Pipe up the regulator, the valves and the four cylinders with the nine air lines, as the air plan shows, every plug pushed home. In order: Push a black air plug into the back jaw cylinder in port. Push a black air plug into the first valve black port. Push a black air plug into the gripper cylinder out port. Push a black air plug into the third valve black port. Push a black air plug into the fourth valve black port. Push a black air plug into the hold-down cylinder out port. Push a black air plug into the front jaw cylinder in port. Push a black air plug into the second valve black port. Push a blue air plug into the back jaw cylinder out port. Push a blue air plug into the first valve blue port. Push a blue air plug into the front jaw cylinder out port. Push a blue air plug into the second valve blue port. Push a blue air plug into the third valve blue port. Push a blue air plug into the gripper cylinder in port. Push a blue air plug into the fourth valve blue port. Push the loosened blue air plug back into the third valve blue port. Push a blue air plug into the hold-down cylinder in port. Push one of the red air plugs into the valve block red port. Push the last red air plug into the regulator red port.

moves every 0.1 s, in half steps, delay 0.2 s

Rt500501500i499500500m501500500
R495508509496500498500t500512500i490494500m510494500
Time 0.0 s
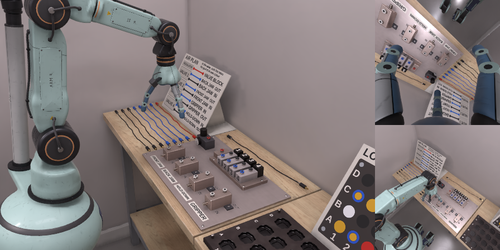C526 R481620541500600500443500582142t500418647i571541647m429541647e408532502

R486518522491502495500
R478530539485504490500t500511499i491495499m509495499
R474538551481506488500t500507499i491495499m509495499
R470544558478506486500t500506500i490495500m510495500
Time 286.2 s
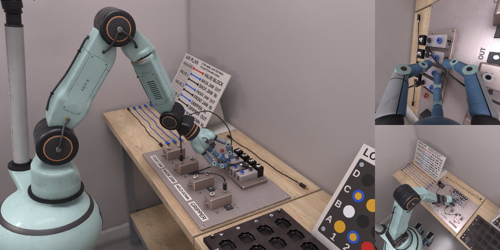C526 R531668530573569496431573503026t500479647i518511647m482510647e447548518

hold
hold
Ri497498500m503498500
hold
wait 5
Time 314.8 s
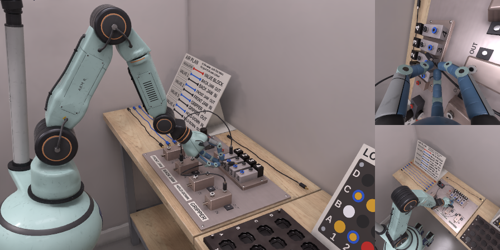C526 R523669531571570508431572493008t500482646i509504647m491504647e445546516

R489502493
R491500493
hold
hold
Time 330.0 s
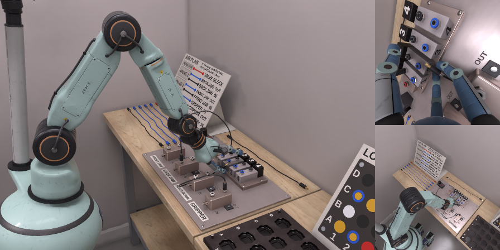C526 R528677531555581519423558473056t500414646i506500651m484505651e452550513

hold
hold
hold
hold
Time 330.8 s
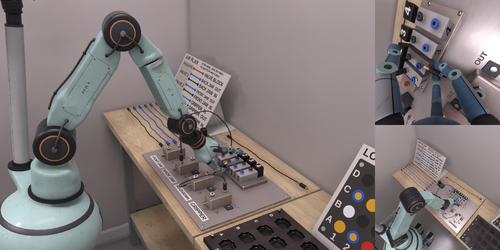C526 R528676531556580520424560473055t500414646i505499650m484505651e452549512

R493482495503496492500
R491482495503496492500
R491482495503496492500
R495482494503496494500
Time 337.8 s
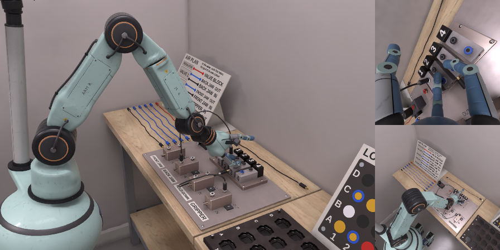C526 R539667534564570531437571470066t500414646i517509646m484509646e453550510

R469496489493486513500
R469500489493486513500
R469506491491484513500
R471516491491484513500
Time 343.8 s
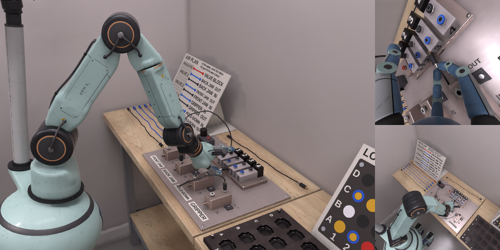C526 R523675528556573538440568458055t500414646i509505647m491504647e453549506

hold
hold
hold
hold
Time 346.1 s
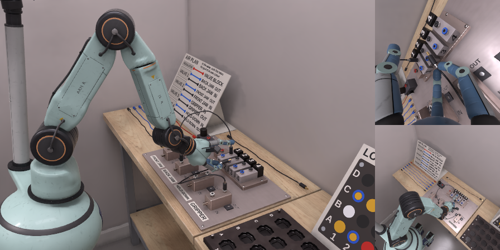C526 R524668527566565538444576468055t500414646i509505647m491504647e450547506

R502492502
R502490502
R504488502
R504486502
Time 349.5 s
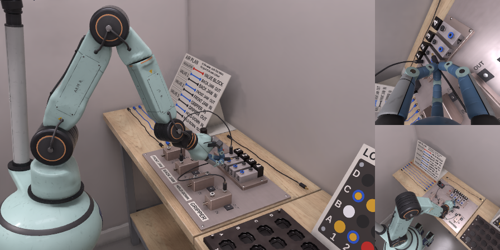C526 R525664527566565536443576468002t500492647i509505647m491505647e446545506

R514484502485514512500
R517482504485514514500
R519484506486516516500
R519484506488516515500
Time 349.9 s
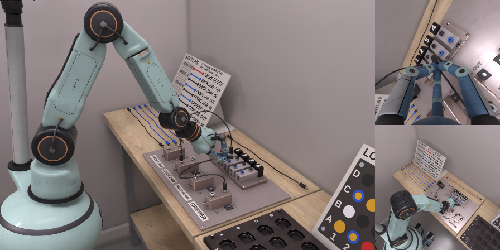C526 R528661528563574524434567466003t500492646i509505647m491504647e441542508

R517486504490518515500t500500501
R518486502490520517500
R519486504492520519500
R519486506494518521500
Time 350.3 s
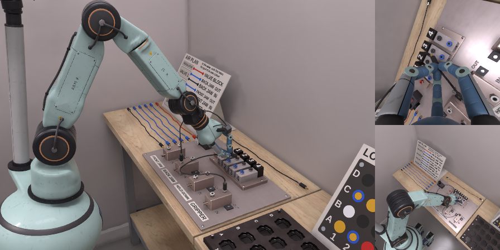C526 R532658528556582509423556471003t500492647i509505647m491504647e440542511

R519488504497518523500t500501499
R519488504498520522500
R519490504500520522500
R519492504501520524500t500501499
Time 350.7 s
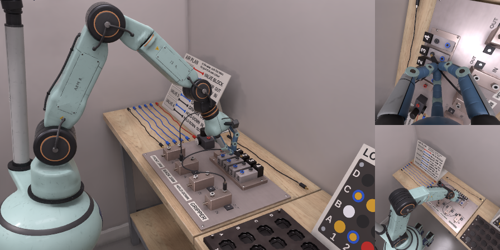C526 R536655529542591500411542481003t500492646i509505647m491504647e443544512

R519494504501520526500t500501500
R521494504503520526500t500500501
R520492502505520528500
R520494502507518527500
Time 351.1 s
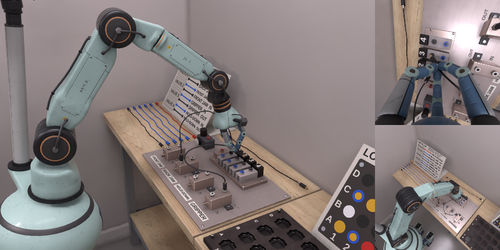C526 R539654530524597496403524496002t500492647i509505647m491504647e451549514

R520496502509516527500
R520498502511516527500t500500499
R520498502511514529500
R520498502513512529500t500500498
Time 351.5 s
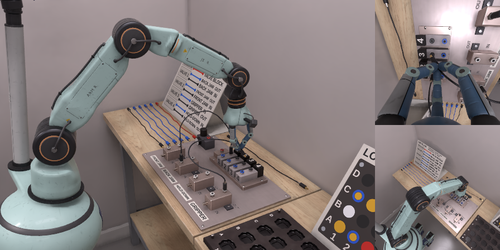C526 R543653531504600500401503509003t500492647i509505647m491504647e462558514

R520498502513510529500
R518498502515508526500t500500499
R518500500517506526500t500500501
R514500498514504521500
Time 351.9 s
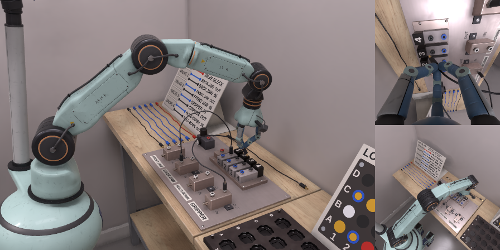C526 R546652531483598510403481516003t500492645i509505647m491504647e473570512

R510500499510502513500
R504500502505500508500
hold
Rt500501500
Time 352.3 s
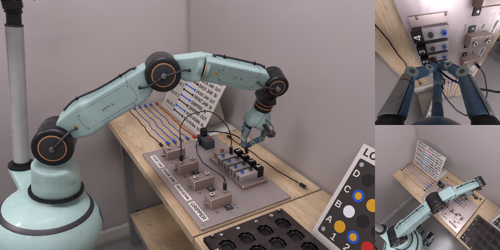C526 R548652532472594518406469516003t500492646i509505647m491504647e480580509

hold
hold
hold
hold
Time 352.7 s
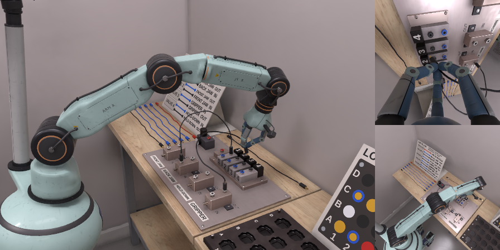C526 R548652532472594518406469516002t500492647i509505647m491504647e480580509

hold
R500502500500506502500
R500502500498510504500
R500502500499514506500
R500504500497518508500
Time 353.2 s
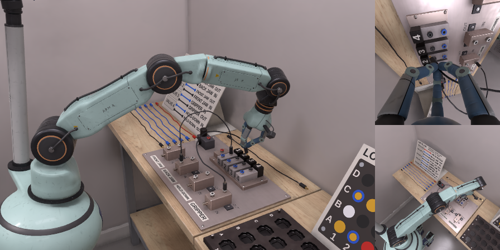C526 R548652532471594519407468520002t500492647i509505647m491504647e481581509

R502504500497520508500t500499500
R502504500497520508500
R500504500497520508500
R500504498497520508500
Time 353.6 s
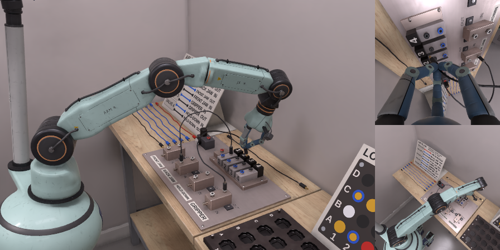C526 R548653532468592521414462535003t500491647i509505647m491504647e482584508

R502506498499520510500t500501500
R502506500499520510500
R500506500497520508500
R500504500497520508500
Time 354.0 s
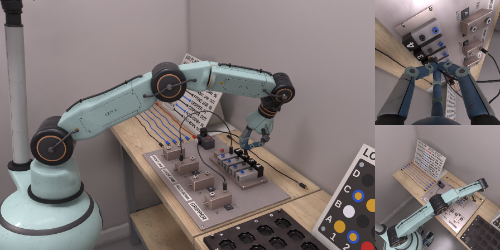C526 R549654532465590525423457548003t500492647i509505647m491504647e484587507

R500504498497520508500
R502504498497520510500
R502506498499520510500t500501499
R500506498499520508500
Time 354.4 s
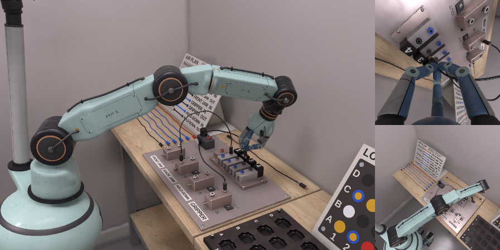C526 R549655532463588528435453560003t500492647i509505647m491504647e485590506

R498504498499514506500
R500502500498510504500
R502502500498506502500
hold
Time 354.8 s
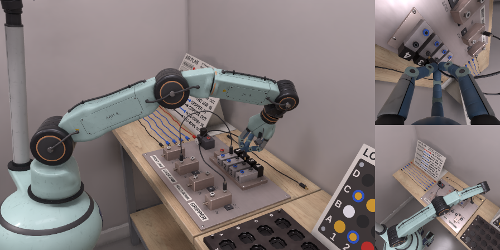C526 R549656531462587531443452566002t500492646i509505647m491504647e486591505

hold
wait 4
R498500500
R496502500
R494504501
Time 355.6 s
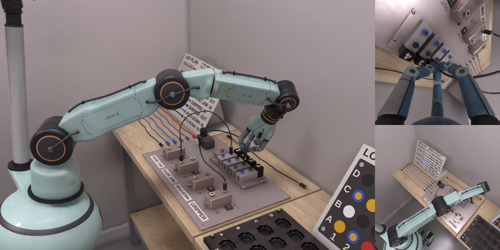C526 R548656531462587531443452567002t500492646i509505647m491504647e486591505

R494506499
R496506498
R498508498
R500506500
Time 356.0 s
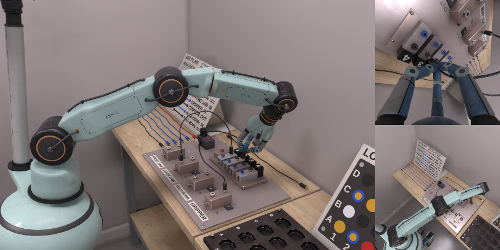C526 R547657531462587531443452567002t500492646i509505647m491504647e485589505

R502504500
hold
hold
R500500500
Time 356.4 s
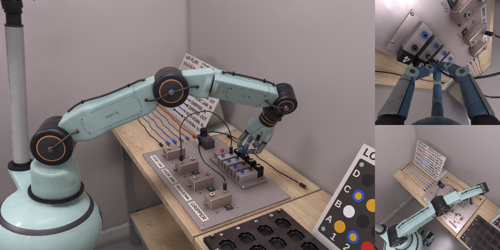C526 R548658531462587531443452567002t500492646i509505647m491504647e485589505

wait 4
R500502500
R500504500
R500506500
R502506500
R502504502
R500504502
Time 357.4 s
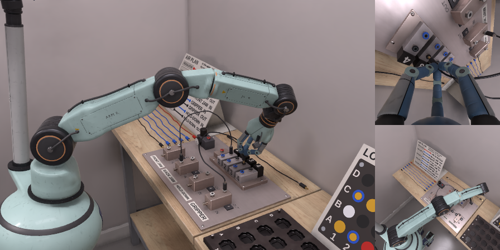C526 R548659531462587531443452567002t500492646i509505647m491504647e486590505

R500506500t500500501
R502508498
Rt500499501
Rt500498501
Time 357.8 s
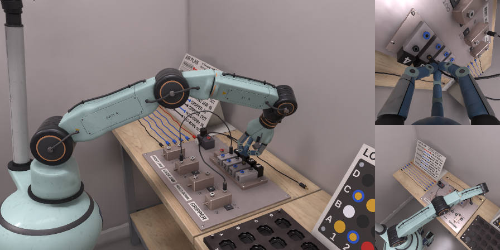C526 R548660531462587531443452567002t500493646i509505647m491505647e486591505

hold
Rt500499500
Rt500500499
hold
Rt500501499
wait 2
R500504500
R500506500
R500508500
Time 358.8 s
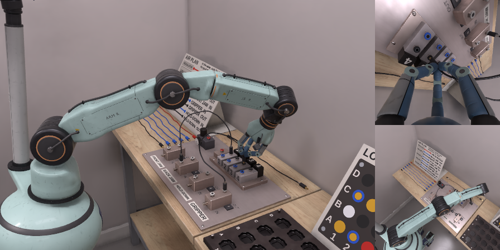C526 R548660531462587531443452567003t500492646i509505647m491505647e486591505

R500510500
R500510500i497498499m503498500
R500508500i496497499m504498500
Rt500500501i495496498m505498500
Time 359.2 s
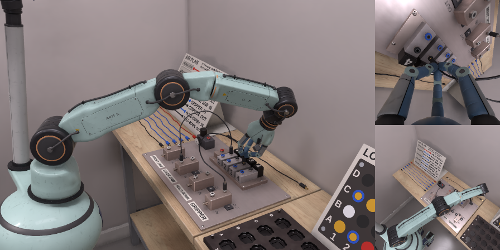C526 R548661531462587531443452567003t500492646i509505647m492505647e486591505

Ri493495497
Ri491494495m504498499
Ri489494494
Ri488493493
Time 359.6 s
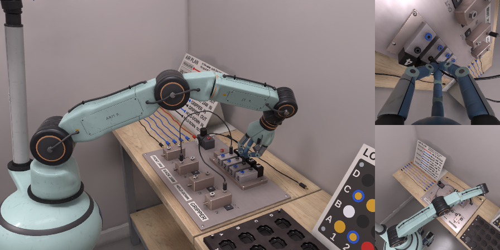C526 R548661531463587531443452567002t500492647i509505648m493505648e486591505

hold
hold
R498502500t500488500i509506499m490506499
R500498500t500484499i512508498m487508498
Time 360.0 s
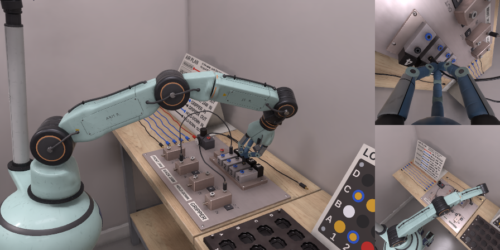C526 R548661531463587531443452567001t500492647i508504648m492504648e486591505

R500498502t500485499i514509498m486509498
Rt500495500i508505500m493504500
R498502500496500496500t500501500i501501501m499501501
R498504500493498491500i498499501m502499501
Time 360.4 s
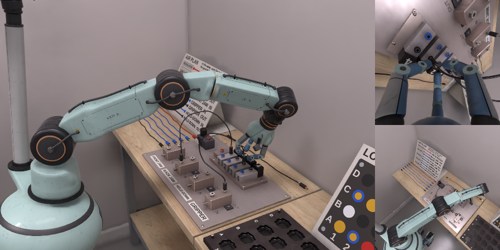C526 R548661531463588531443452567031t500477647i520512646m480512646e486591505

R496506502488496483500t500502500
R496506502484496480500
R496506504483496478500i499499500
R498506504483496478500
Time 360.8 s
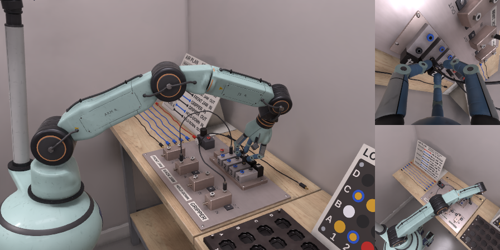C526 R548663531471593523438464569026t500479647i518511646m482511647e482582508

R496506504483496478500
R496508504483498478500
R496508504482498480500
R496506504484496480500
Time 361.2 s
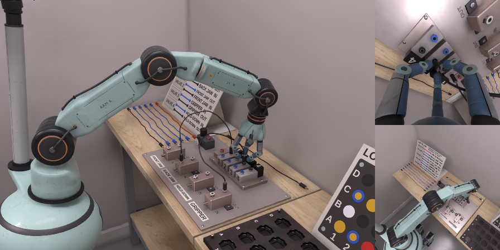C526 R547665532488599509431485571025t500479647i518510646m482511647e475573512

R496504504486496483500
R496504502491498489500
R500504500495500494500
hold
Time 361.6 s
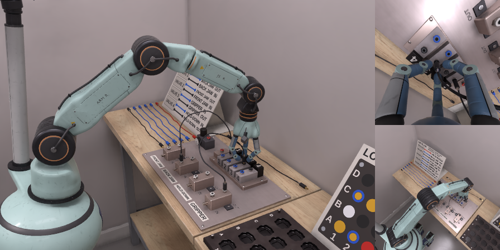C526 R547666532499600501429498570025t500479647i518510646m482511647e470567515

hold
hold
hold
Rt500505500i496498500m504497500
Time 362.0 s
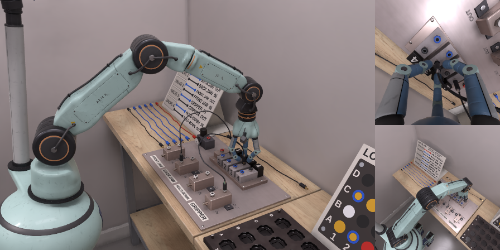C526 R547666532499600500429499570025t500479647i518510646m482511647e470567515

hold
Rt500505500i496498500m504497500
Rt500505500i496498500m505497500
Rt500505500i496498500
Rt500505500i496498500m505498500
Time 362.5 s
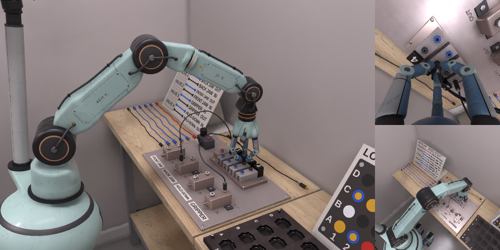C526 R547666532499600500429499570013t500486647i513508646m487507647e470567515

Rt500500499i496497500m505497500
Rt500505497i495497497m506497497
Rt500515492i482489489m518490488
Rt500524487i473484479m528484478
Rt500527484i470483475m530483474
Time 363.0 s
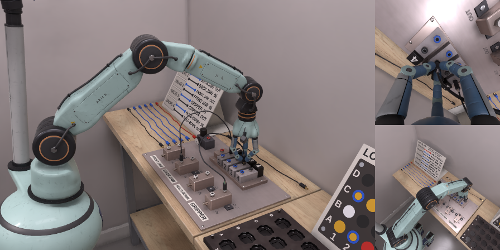C526 R547666532499600500429499570008t500488646i511506647m490506647e470567515

Rm529483475
R498498500t500525484
hold
R500500500
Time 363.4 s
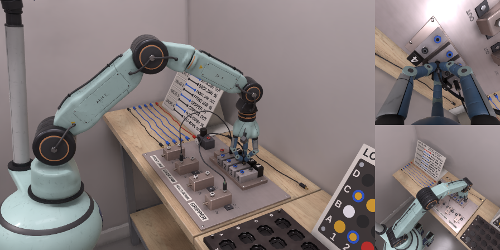C526 R547666532499600500429499570006t500490646i510507646m491506646e470567515

R500506500
R500510500
R500512500
R500514500
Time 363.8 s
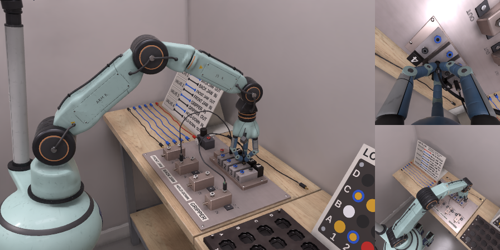C526 R547666532499600500429499570006t500490646i510507646m491506646e470567515

R500516500
R500518500
R500518500
R498516500
